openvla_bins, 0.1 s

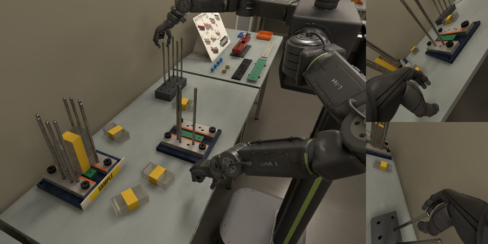R -94 -369 1184, 0 80 61, -99 10 -13, 25, tips 13 21 104, 20 58 106, 5 59 105, -8 34 55, -18 32 50. L 68 186 772, -1 79 61, 76 40 -51, 43, tips 13 -11 104, 20 -67 105, 5 -67 105, -8 -34 55, -18 -33 50. Base. Camera 691, 1 -79 -61

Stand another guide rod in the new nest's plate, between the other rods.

128 128 128 128 128 128 74 128 130 128 128 126 128 128 126 128 128 128 128 128 128 128 128 128 128 128 128 128 134 128 128 128 128 128 128 128 128 128 128 128 128 128 128 128 128 128 128
